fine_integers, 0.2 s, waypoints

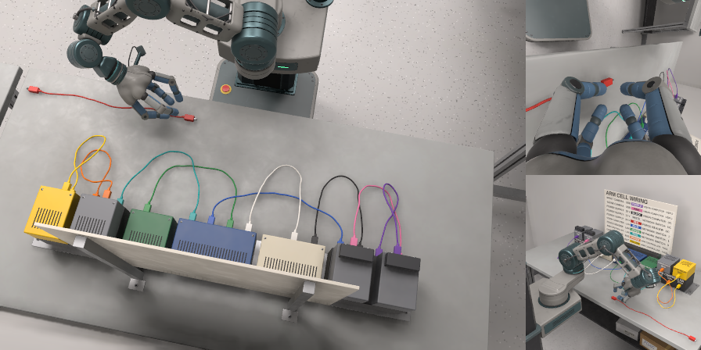R 354 -194 70, 5 72 -69, 73 45 51, 40, tips 0 -29 157, 29 0 157, 0 30 158, -30 0 157. Base. Camera 927 152 1248, -33 -5 -94, -17 98 1
35449,-19410,7015,-10926,-24291,-10634,3968,0,-2895,15692,2932,0,15735,0,2972,15770,-2968,0,15722,0,0,0

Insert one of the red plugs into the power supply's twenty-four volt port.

35216,-18887,5899,-10382,-24447,-10382,3961,0,-2821,15709,2937,0,15730,0,2966,15774,-2973,0,15717,2,0,-1
